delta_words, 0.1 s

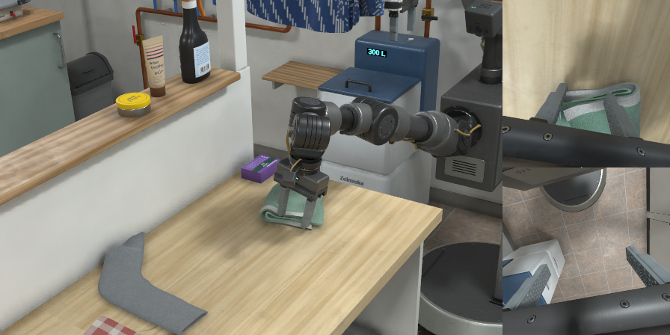R 424 673 2234, 0 100 0, -57 0 -82, 110. L 58 851 1467, -19 98 3, -76 -17 62, 55. Camera 879, -2 44 90, 100 4 0

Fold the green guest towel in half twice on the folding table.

R right 0 L right 7 up 15 away 1 tipnear 3 tipright 3 open 3
